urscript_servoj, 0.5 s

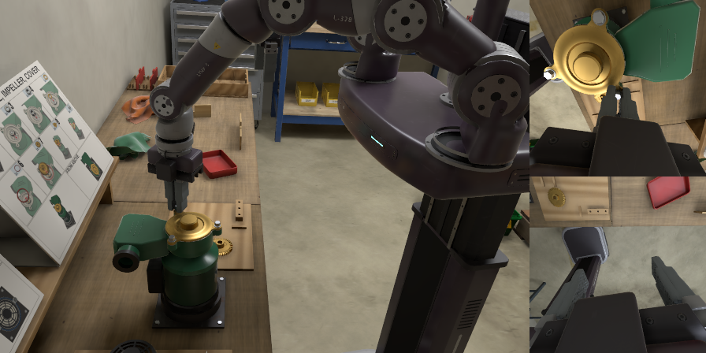R joints 43 3 21 127 0 29 -43, 257 -374 391, 0 0 -100, 0 -100 0, 94. L joints -28 59 18 63 0 40 86, 502 -47 221, 0 0 -100, 85 -53 0, 9. Torso joints 909. Base. Camera 531 716 732, -23 -83 -50, -97 23 6
servoj([0.7561, 0.0540, 0.3625, 2.2113, -0.0014, 0.5144, -0.7544]) # right
rq_move(0) # right
servoj([-0.4888, 1.0263, 0.3093, 1.1063, 0.0033, 0.6995, 1.4929]) # left
rq_move(231) # left
set_torso([0.909])
set_base([0.000, 0.000, 0.0000])

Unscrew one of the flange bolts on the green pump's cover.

servoj([-0.4886, 1.0203, 0.3118, 1.1052, 0.0065, 0.7058, 2.4663]) # left
rq_move(255) # left
set_base([0.000, 0.000, -0.0001])
